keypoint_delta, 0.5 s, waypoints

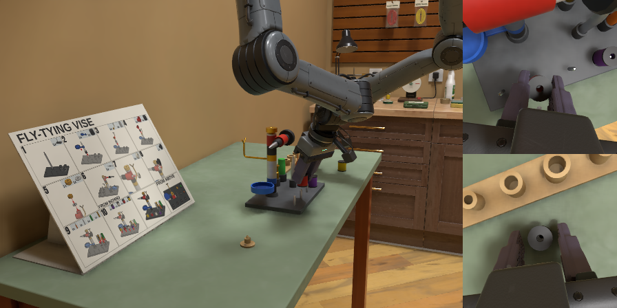R 248 392 1466, -38 88 27, 58 0 81, 42. L 176 348 1133, -28 88 37, 80 0 59, 26. Base. Camera 424, -1 24 97, 100 3 0

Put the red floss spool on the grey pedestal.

R500500500 L498505501498500497505501503 B500500500
